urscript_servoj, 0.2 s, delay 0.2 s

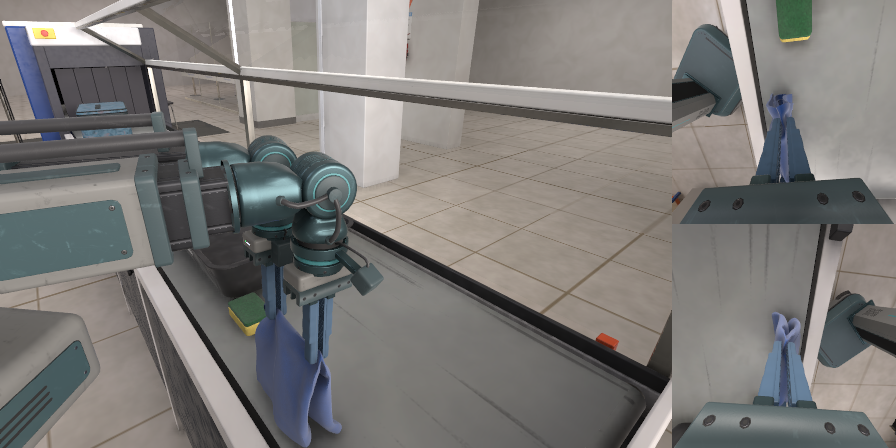R joints 60 15 9 -1 -94 -105, 252 -527 150, -5 5 -100, -71 71 6, 7. L joints -65 131 159 1 -93 -70, 335 -446 150, -4 4 -100, 71 -70 -6, 7. Torso joints 649. Camera -139 -611 529, 90 13 -42, 13 -99 -1
servoj([1.0449, 0.015, 0.009, -0.0178, -1.6325, -1.8301]) # right
rq_move(233) # right
servoj([-1.1295, 0.131, 0.159, 0.0216, -1.6243, -1.2224]) # left
rq_move(231) # left
set_torso([0.649])

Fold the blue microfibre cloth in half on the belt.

servoj([1.0257, 0.032, 0.027, -0.0106, -1.6071, -1.8105]) # right
rq_move(235) # right
servoj([-1.1120, 0.148, 0.176, 0.0121, -1.5980, -1.2410]) # left
rq_move(234) # left
